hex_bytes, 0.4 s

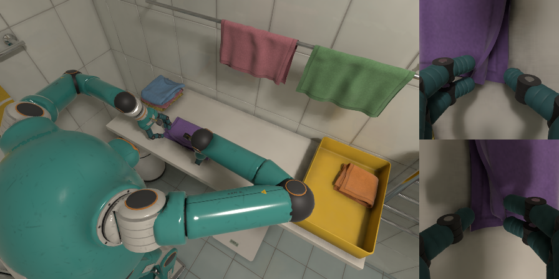R -35 772 529, -1 90 44, 50 -37 78, 27, tips 0 -23 146, 12 21 147, -12 21 146. L -212 772 644, 38 90 20, -50 38 -78, 26, tips 0 23 146, 12 -21 147, -12 -21 147. Base. Camera 1667, -2 79 61, 100 2 0

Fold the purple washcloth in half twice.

8317DF75D9007F7832C7B80080080080080080080080080082881A7647058167CAC80800800800800800800800800800800800800
